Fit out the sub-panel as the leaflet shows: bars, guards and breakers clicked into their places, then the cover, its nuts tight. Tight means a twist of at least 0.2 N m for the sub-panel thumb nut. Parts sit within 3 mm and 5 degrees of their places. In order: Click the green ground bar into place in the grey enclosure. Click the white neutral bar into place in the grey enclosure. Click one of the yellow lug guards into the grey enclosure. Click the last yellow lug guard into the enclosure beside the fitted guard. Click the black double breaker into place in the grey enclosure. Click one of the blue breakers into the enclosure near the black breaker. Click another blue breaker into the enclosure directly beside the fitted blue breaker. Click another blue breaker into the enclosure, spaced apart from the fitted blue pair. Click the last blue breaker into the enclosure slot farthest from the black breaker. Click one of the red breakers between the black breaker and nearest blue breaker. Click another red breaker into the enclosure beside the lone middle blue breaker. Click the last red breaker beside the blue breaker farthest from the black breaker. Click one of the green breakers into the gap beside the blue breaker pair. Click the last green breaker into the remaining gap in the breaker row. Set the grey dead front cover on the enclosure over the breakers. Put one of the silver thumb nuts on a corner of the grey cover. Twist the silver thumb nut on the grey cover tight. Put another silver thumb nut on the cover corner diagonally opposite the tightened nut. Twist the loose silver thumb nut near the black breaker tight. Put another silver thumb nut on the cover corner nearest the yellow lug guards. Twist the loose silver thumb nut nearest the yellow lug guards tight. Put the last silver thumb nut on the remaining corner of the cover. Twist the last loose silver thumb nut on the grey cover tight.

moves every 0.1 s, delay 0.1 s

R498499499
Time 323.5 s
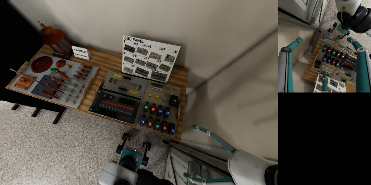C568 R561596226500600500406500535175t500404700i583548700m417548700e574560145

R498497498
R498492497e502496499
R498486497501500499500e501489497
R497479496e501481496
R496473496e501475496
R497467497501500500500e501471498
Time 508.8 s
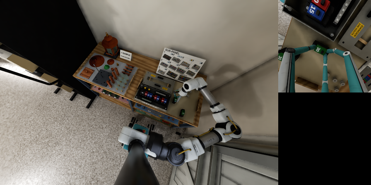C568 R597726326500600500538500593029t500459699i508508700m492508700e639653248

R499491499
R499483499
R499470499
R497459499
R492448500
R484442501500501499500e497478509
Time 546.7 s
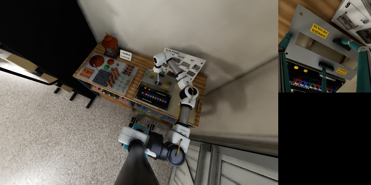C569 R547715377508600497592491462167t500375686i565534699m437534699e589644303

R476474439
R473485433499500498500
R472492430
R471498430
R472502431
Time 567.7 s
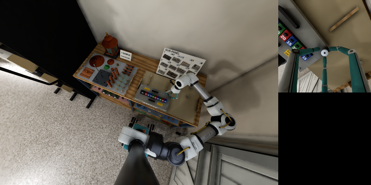C568 R581720330500600500598500520037t500475699i522512699m478513699e634652259

R499499500500424500500
R499499500500424500500
R498499499500424500500
R498499499500424500500e501498498
R499499499500424500500
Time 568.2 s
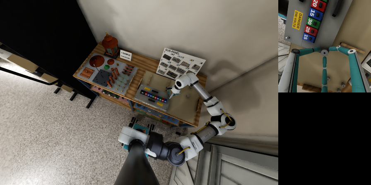C568 R581721330500600500532500595037t500475699i522512699m478513699e634652259

R499498500500428500500
R499498500500448500500
R499499500500470500500
hold
hold
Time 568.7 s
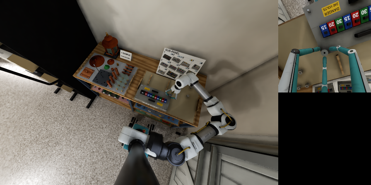C568 R581721330500600500467500595037t500475699i522512699m478513699e634651259

hold
hold
Rt500502500i499499500m502499500
R498498499500501500500t500507500i494496500m507496500
R498498499500503500500t500511500i491495500m510494500
R498498499500504500500t500501500i499500500m501499500
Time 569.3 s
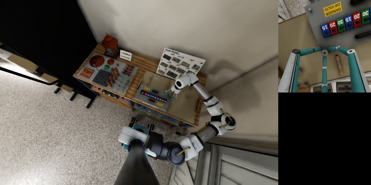C568 R581721330500600500467500595025t500481699i517509699m484510700e634651259

R499499499500506499500t500504498i494497498m507496497
R499499499500511499500t500511496i487493495m515491494
R499499499500528500500t500511497m514492495
R499499499501548500500
R498499499501563500500
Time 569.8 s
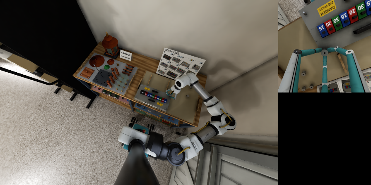C568 R581721330500600500494500600021t500483698i515508698m486510699e634652259

R498498500500571500500t500508498m511491496e501499499
R498498500500573500500i487495496
R498498500500574500500t500509497i486494495m512490495
R498499500500575500500t500508497i487495496m511491495
R499499499500575500500t500509497m513490495
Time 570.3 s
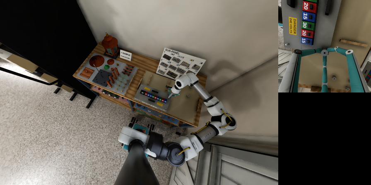C568 R581720330500600500580500560021t500483698i515508698m485509699e634651259

R499499499500575500500t500511497i485493495m515489494
R499498499500575500500t500512496i483491493m517488493e501499497
R499498499500575500500t500513496i482491493m518487492
R499498499500575500500
R498499499500575499500t500511497i484493495m514489494
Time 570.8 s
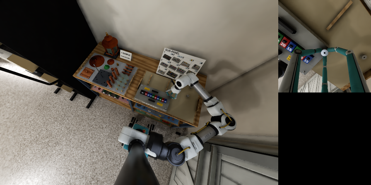C568 R581721330499600500593500462021t500483698i515508698m486509699e634652259

R498498500500575499500t500512496i482492493m516488493
R498498500500575500500t500513496i481492493m517487493
R498498500500575500500e502500497
R499498499500575500500
R498498499500575500500t500510497i484493494m514489494
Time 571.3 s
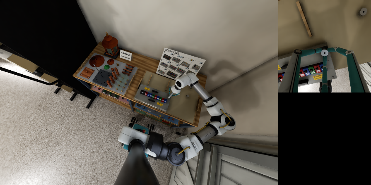C568 R581721330500600500515500401021t500483698i515508698m486509699e634652259

R498499499500575500500t500509497i486495495m512490495
R498499499500575500500t500511497i484493494m514489494
R498498499500575500500t500512496i482492493m516488493e501500498
R498498500500575500500t500513496i481492493m517488493
R499498500500575500500
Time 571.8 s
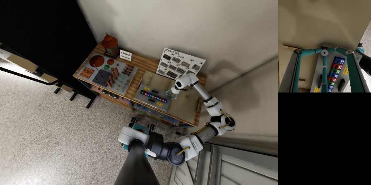C568 R581721330500600500430500429021t500483698i515508698m486509699e634653259

R499498500500575500500
R499498500500575500500
R498498500500575500500e500500500
R498498500500575500500
R499498499500571500500
